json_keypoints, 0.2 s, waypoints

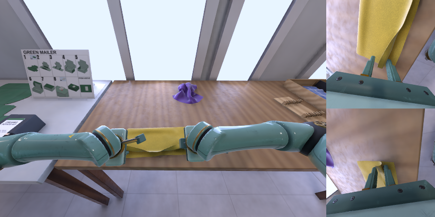R 463 -100 25, 46 2 -89, -89 -3 -46, 20. L 451 153 24, 46 2 -89, -89 -4 -46, 32. Base. Head 0 42. Camera 219 0 449, 74 0 -67, 0 -100 0
{"right": {"points": [407.7, -102.6, 131.4, 480.2, -99.6, 33.8, 445.0, -100.8, 15.6]}, "left": {"points": [395.7, 150.7, 130.6, 428.0, 152.3, 12.1, 474.5, 154.1, 36.4]}, "base": [0.0, 0.0, 0.000], "head": [0.000, 0.732]}

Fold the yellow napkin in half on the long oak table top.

{"right": {"points": [412.3, -101.6, 134.8, 486.9, -99.2, 37.0, 437.9, -101.0, 14.5]}, "left": {"points": [401.3, 150.7, 133.7, 424.7, 152.1, 12.3, 478.9, 154.2, 37.5]}, "base": [-0.1, 0.0, 0.000], "head": [0.002, 0.733]}
